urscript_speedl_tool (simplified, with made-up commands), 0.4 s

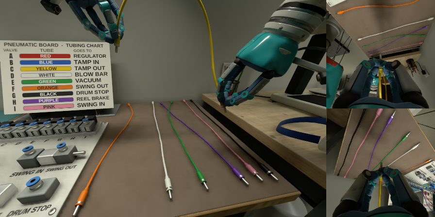R 151 88 237, -31 93 22, -95 -30 -5, 2, tips 0 -2 122, 7 0 124, 0 13 123, -12 0 123. L -114 -43 291, 45 89 0, -54 27 79, 4, tips 0 4 121, 6 0 122, 0 -13 121, -13 0 121. Base. Head 0 25. Camera 249, 0 42 91, 100 0 0

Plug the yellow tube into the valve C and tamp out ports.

right: speedl(in_tool([-0.080, 0.022, 0.006, -0.25, -0.25, -0.25]), a=5)
right: rq_move(255)
right: set_thumb([0.000, 0.000, 0.000])
right: set_index([0.000, 0.000, 0.000])
right: set_middle([0.000, 0.000, 0.000])
right: set_ring([0.000, 0.000, 0.000])
left: speedl(in_tool([0.079, -0.104, -0.079, 0.16, -0.21, -0.30]), a=5)
left: rq_move(255)
left: set_thumb([0.000, 0.000, 0.000])
left: set_index([0.000, 0.000, 0.000])
left: set_middle([0.000, 0.000, 0.000])
left: set_ring([-0.004, 0.000, 0.003])
set_base([0.000, 0.000, 0.000])
set_head([0.00, 0.00])
